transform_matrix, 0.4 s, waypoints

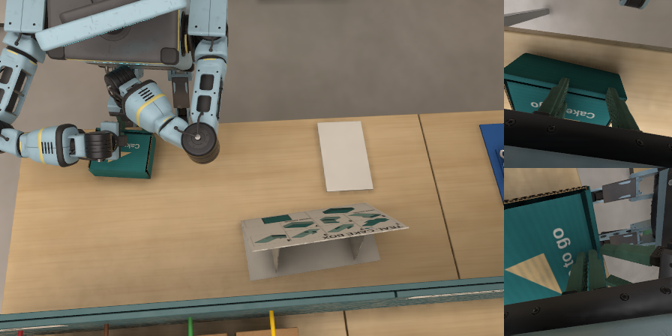R 302 -39 826, -54 1 -84, -84 1 54, 5. L 261 -2 821, 21 0 -98, 2 100 0, 56. Base. Camera 904 338 2090, -37 4 -93, -2 100 5
right matrix: -0.013 -0.843 -0.537 0.302 -1.000 0.008 0.013 -0.039 -0.007 0.537 -0.843 0.826; gripper: 0.005
left matrix: -0.977 0.016 0.214 0.261 0.015 1.000 -0.005 -0.002 -0.214 -0.002 -0.977 0.821; gripper: 0.056
base: 0.000 0.000 0.000

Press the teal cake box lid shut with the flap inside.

right matrix: -0.012 -0.839 -0.544 0.299 -1.000 0.011 0.005 -0.039 0.002 0.544 -0.839 0.821; gripper: 0.000
left matrix: -0.979 0.015 0.203 0.262 0.014 1.000 -0.005 -0.002 -0.203 -0.002 -0.979 0.815
